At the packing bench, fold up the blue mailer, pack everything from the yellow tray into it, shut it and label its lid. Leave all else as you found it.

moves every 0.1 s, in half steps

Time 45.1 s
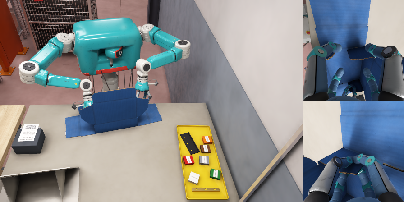C544 R436757463522582447549538578000t500494623i507500622m500508623r493500622e355694487 L502738490497594467589488456060t500538623i536500622m500464622r464500622e560684551

L525498499t500499501i500500501m500500501r500500501
L527502498500502504500t500502501i504500501m500496501r496500501
L528504497501502506500i508500502m500492502r492500502
L531506498501500506500t500497500i496500500m500504500r504500500
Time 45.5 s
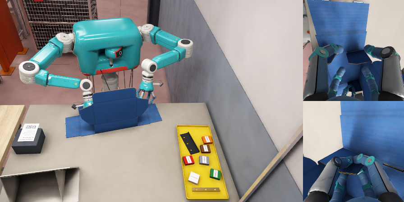C544 R436757463522582447549538578000t500494623i507500622m500508623r493500622e355694487 L507739491493594467589491455058t500536623i535500623m500465623r465500623e565685555

L533506497501500506500t500490498i486500497m500514497r515500497e523500523
L533506497501502506500t500495500i496500500m500504500r504500500
L531508498501502506500t500492498i490500497m500510497r510500497
L528510497501500506500t500499501i502500502m500498502r498500502
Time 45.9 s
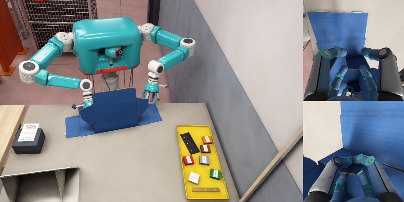C544 R436757463522582447549538578000t500494623i507500622m500508623r493500622e355694487 L514741491488594467589495454039t500527622i525500621m500475621r475500621e569686560

L527508495500500504500t500495499i493500499m500507499r507500499
L527510498500502504500t500489496i484500494m500516494r516500494
L528514497500500504500t500499500i498500500m500503500r502500500
L536530497502500503500t500503502i506500502m500494502r493500502
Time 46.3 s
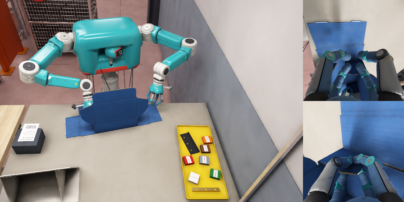C544 R436757463522582447549538578000t500494623i507500622m500508623r493500622e355694487 L521743491485593468589498454026t500522621i518500620m500482620r482500620e572688564

L545552497502500503500t500506503i511500504m500489504r489500504
L547564500
L539562500i503500501
L527544498
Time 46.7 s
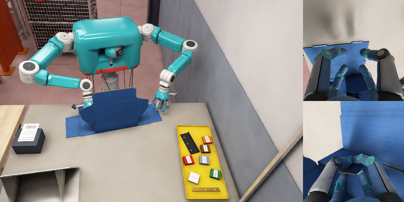C544 R436757463522582447549538578000t500494623i507500622m500508623r493500622e355694487 L530756491484593468589500454039t500526623i526500623m500474623r474500623e575694569

L512520497
hold
hold
hold
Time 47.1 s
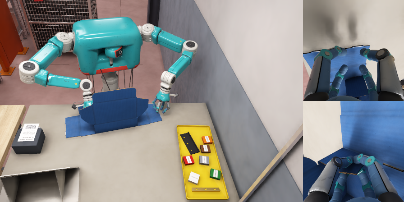C544 R436757463522582447549538578000t500494623i507500622m500508623r493500622e355694487 L530758491484593468589500454039t500526623i527500623m500473623r473500623e575696569

hold
L500500496
L499500494
hold
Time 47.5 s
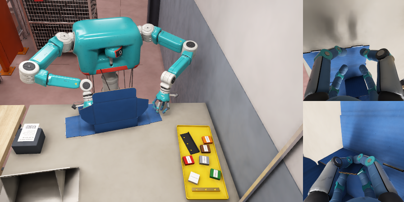C544 R436757463522582447549538578000t500494623i507500622m500508623r493500622e355694487 L530758491484593468589500454039t500526623i527500623m500473623r473500623e575696569

hold
hold
L501514490
L502528485500502500500
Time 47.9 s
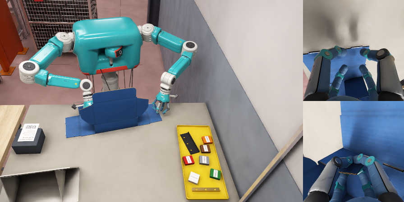C544 R436757463522582447549538578000t500494623i507500622m500508623r493500622e355694487 L530759490484593468589500454039t500526623i527500623m500473623r473500623e575696568

L500530488
L499522494
L500512496
hold
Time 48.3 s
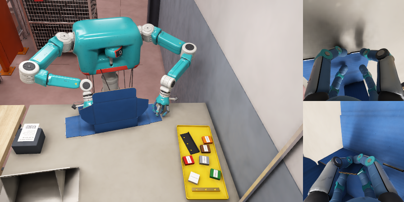C544 R436757463522582447549538578000t500494623i507500622m500508623r493500622e355694487 L530763489484593468588499453039t500526623i525500622m500473623r473500623e574699567

hold
L492502495i502500501
L484502493
L481502491
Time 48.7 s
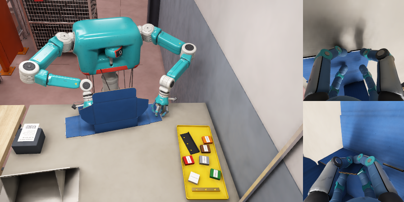C544 R436757463522582447549538578000t500494623i507500622m500508623r493500622e355694487 L529763489484593468588499453039t500526623i527500622m500473623r473500623e574699567

L481502491
L480504493i500500501
Li498500501
Li496500501
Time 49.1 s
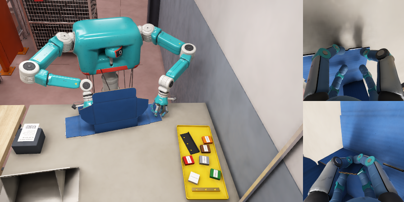C544 R436757463522582446549538578000t500494623i507500622m500508623r493500622e355694487 L528762488485594468588498453039t500526623i531500623m500473623r473500623e573699565

Li495500501
L485506498500500507500i494500501
L486502496496500514500
L487496498494498522500i492500500
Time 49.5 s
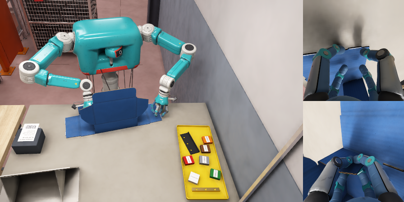C544 R436757463522582446549538578000t500494623i507500622m500508623r493500622e355694487 L528762488481592467588501453039t500526623i532500625m500473623r473500623e573699566

L487488498493498527500i491500499
L485480495493500527500i489500498
L479468492493500520500i485500497e508496514
L473458490495500512500i482500495e501482497
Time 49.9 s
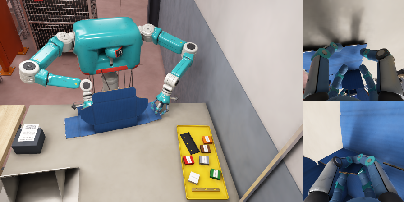C544 R436757463521582446549538578000t500494623i507500622m500508623r493500622e354694487 L527757488469588464587512453039t500526623i539500626m500473623r473500623e576700571

L471460490499500503500i478500494e495480487
L476474491502498492500i475500493
L495500496504498484500i474500492
L513528499508500482500i476500492
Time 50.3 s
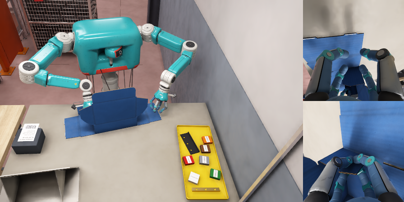C544 R436757463522582446549538578000t500494623i507500622m500508623r493500622e355694487 L526754488477591466588504453039t500526623i518500620m500473623r473500623e575695568

L524542502507498484500i500500501
L515540502501498490500i510500504
L507524500i512500504
L502508499502500499500
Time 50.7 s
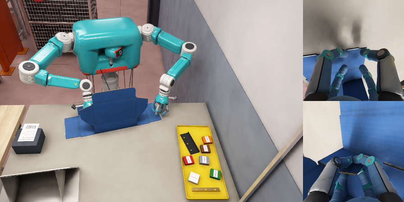C544 R436757463522582446549538578000t500494623i507500622m500508623r493500622e355694487 L529761489483593468588500453039t500526623i524500623m500473623r473500623e574697567

L501500497
hold
L501500497
L498506504500498500500
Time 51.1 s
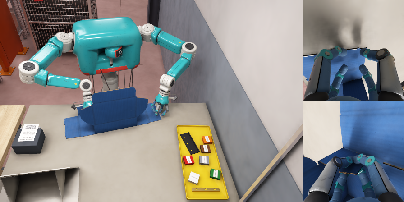C544 R436757463522582446549538578000t500494623i507500622m500508623r493500622e355694487 L529761489483593468589500454039t500526623i526500623m500473623r473500623e574697567

L496512509
L492510507500498500500
L488506500500498500500
L486502496
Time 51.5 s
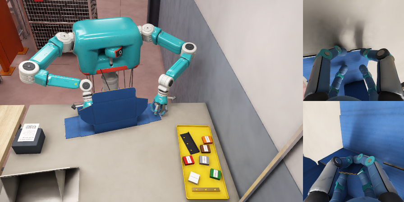C544 R436757463521582446549538578000t500494623i507500622m500508623r493500622e355694487 L528763490485593468589499455039t500526623i528500623m500473623r473500623e574698567

L484500493
L485502495
L486502496
Li495500500
Li494500500
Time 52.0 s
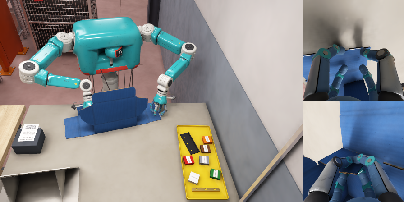C544 R436757463521582446549538578000t500494623i507500622m500508623r493500622e354694487 L527762490485594468589499455039t500526623i531500623m500473623r473500623e573698566

L489502497i493500499
L489494497i492500499
L487486498i491500499
L489486497
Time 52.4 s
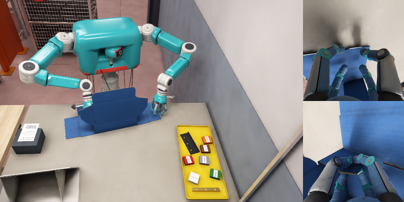C544 R436757463521582446549538578000t500494623i507500622m500508623r493500622e354694487 L526761490485594468589499455039t500526623i532500625m500473623r473500623e573697566

Li488500497
Li487500496
Li486500496
L490496494i485500496
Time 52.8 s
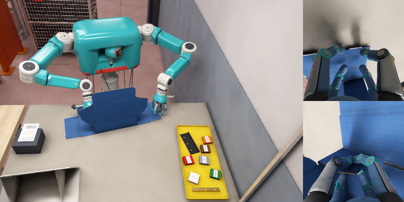C544 R436757463521582446549538578000t500494623i507500622m500508623r493500622e354694487 L527761490485594468589499455039t500526623i532500625m500473623r473500623e574697566

L489490493i485500495
L486484492i484500495
L484480493i483500494
L482480492i482500494
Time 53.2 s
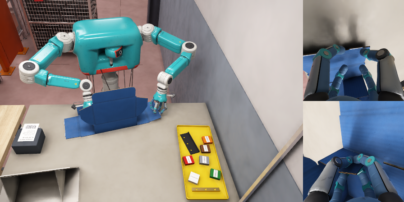C544 R436757463521582446549539578000t500494623i507500622m500508623r493500622e354694487 L526758490485594468589499455039t500526623i531500624m500473623r473500623e573696566

L483488491i482500494
Li481500493
L486498492
Li480500493
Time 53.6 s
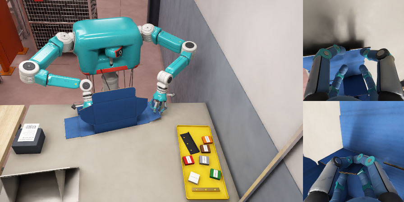C544 R436757463521582446549539578000t500494623i507500622m500508623r493500622e354694487 L526757490486594469589499455039t500526623i530500624m500473623r473500623e573695566

Li480500493
Li480500493
L479488489
L472476489i479500492
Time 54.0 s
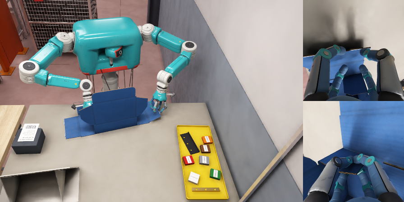C544 R436757463521582446549539578000t500494623i507500622m500508623r493500622e354694487 L525755490486594469589499455039t500526623i530500623m500473623r473500623e573695566

L464472486i478500492
L460476484
L466488485i479500493
hold
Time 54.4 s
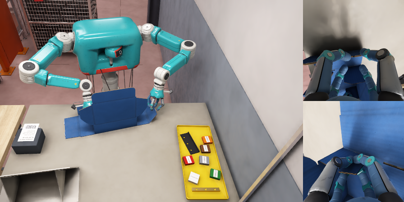C544 R435757462521581446550538578000t500494623i507500622m500508623r493500622e354694487 L520749489485594468589499455039t500526623i513500617m500473623r473500623e571692563

Li492500499
Li509500505
L503498498t500503500i519500507m500497500r497500500
R499528503 L521502504i518500506
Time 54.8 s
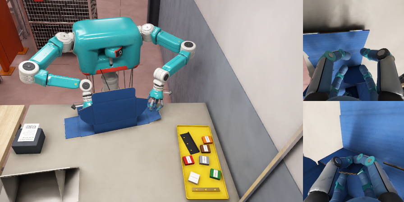C544 R435757462521582446550538578000t500494623i507500622m500508623r493500622e354694487 L520751488484593468589500455042t500528623i520500621m500472623r472500623e571693563

L540508509499498503500i512500503m500498500r498500500
L544522511498498508500i506500501
L534538510495500515500
L518544503495500512500
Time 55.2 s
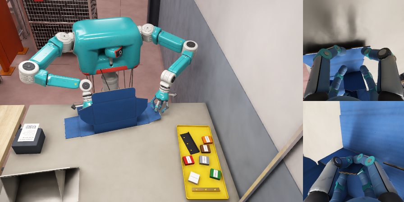C544 R435757462521582446550538578000t500494623i507500622m500508623r493500622e354694487 L528757491478591465589505456045t500529623i529500623m500471623r471500623e576696570

L503540498
L495524496
L498510497
hold
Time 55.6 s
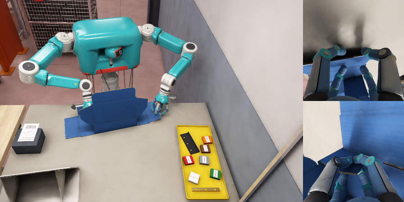C544 R435757462521582446550538578000t500494623i507500622m500508623r493500622e354694487 L528761491477591465589506456045t500529623i529500623m500471623r471500623e576700570

hold
L499500498510502506500
L498502497519506509500
L496504493525508511500
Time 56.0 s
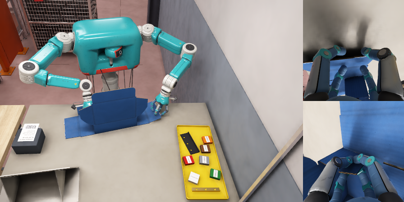C544 R435757462521582446550538578000t500494623i507500622m500508623r493500622e354694487 L527762491472593474588514454045t500529623i529500623m500471623r471500623e575700569

L496504493528506511500
L489502493521504508500
L481498491512504505500e482496478
L474492492498500497500
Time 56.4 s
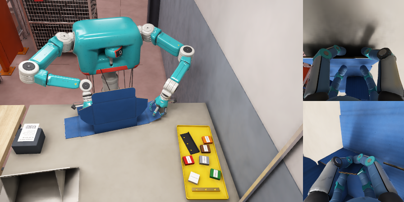C544 R435757462521582446550538578000t500494623i507500622m500508623r493500622e354693487 L524762490467594487586524454045t500530623i529500623m500471623r471500623e570701562

L472482491487496487500
L469474495482496481500
L469464495479496480500t500499500
L467464496482496485500
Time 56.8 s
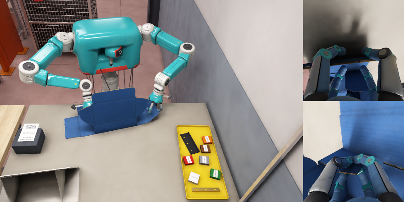C544 R435757462521582446550538578000t500494623i507500622m500508623r493500622e354693487 L518756489480594473589506455045t500530623i529500623m500471623r471500623e570695561

L465466495487496489500
L465466495493498492500
L466464494t500501500i502500500m500498500r498500500
L465460493
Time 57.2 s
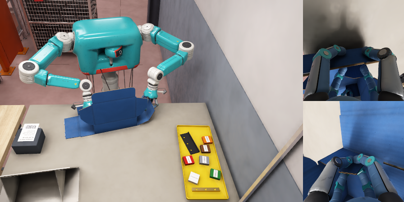C544 R435757462521582446550538578000t500494623i507500622m500508623r493500622e354693487 L511748488485594468590500456048t500532624i530500623m500470623r470500623e568691558

L464458491t500501500i503500500m500497500r497500500
L461456488500500500500t500501500i503500500
L457456486t500502500i504500500m500497500r497500500
L451462485t500502499m500497500
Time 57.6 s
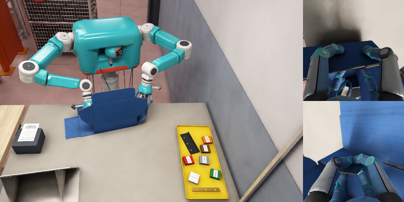C544 R435757462521582446550538578000t500494623i507500622m500508623r493500622e354693487 L502739485484593468590500456053t500534624i535500624m500467623r467500623e563686553

L442466481t500503499i504500499m500496500r496500500
L436472478t500502500r497500500
L435480476t500503500i503500499m500497500r496500500
L435490476
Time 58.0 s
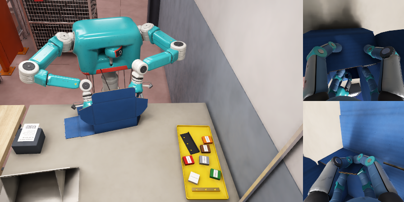C544 R435757462521582446550538578000t500494623i507500622m500508623r493500622e354693487 L488734481484594468590500456059t500537623i540500623m500464623r464500623e553684545

L434500474t500503500i501500500m500497500r497500500
L441512475
R499528503 L449520477i498500500
L468516484498500501500i496500500
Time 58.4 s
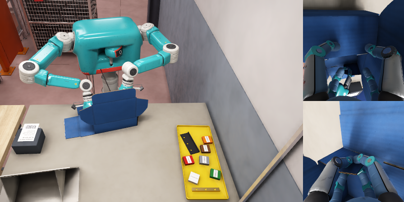C544 R436757463521582446550538578000t500494623i507500622m500508623r493500622e355693487 L476736477485594469590500456064t500539623i542500622m500462623r461500623e541685538

L492506495t500501500i497500500m500498500r499500500
L525494506i497500501
Re504514500 L552484513t500502500i498500501m500498500r498500500e548486525
L567480516r498500500
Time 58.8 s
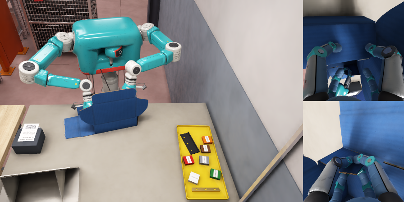C544 R436757463521582446550538578000t500494623i507500622m500508623r493500622e355693487 L483733479484593468590500456066t500540623i539500623m500460623r460500623e545683541

L568482518t500503500i503500501m500498500r497500500
L570494519m500498500
L569504522t500504500i505500500m500496500r496500500
L557504529504498495500i505500500
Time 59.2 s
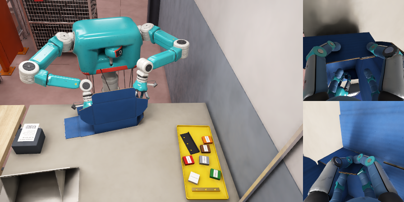C544 R436757463521582446550538578000t500494623i507500622m500508623r493500622e355694487 L497733484485593468590499456073t500544623i543500624m500457623r457500623e557682549

L540498539507498489500t500503500i506500499m500496500r496500500
L527490549509498483500t500503500m500496500r496500500
L522486557512496481500t500504500i503500500m500496500r496500500
L527490561511496487500t500504500i503500500m500496500r496500500
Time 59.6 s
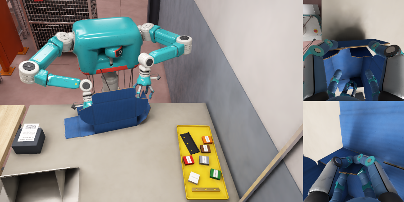C544 R436757462521582446550538578000t500494623i507500622m500508623r493500622e355694487 L504731496496597474590492458081t500547623i548500623m500453623r453500623e562678553

L537498562509498495500t500504500i503500500m500496500r496500500
L550506565505500504500t500504500i504500500m500495500r495500500
L558512566503502512500
L558514563502502515500t500504500i504500500m500495500r495500500
